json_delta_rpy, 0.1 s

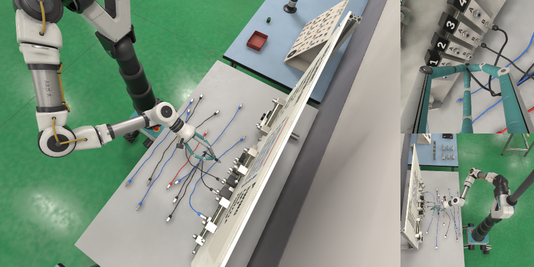R 610 -137 153, 82 6 -56, -56 -5 -83, 0, tips 0 -7 197, 4 3 198, -3 2 197. Base. Camera 709 -396 1038, -22 33 -92, 81 59 2

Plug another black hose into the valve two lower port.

{"arm": {"thumb": {"thumb_x": 0.0, "thumb_y": -2.5, "thumb_z": 1.0}, "index": {"index_x": 3.5, "index_y": 1.5, "index_z": 1.5}, "middle": {"middle_x": -3.5, "middle_y": 2.0, "middle_z": 1.5}}}
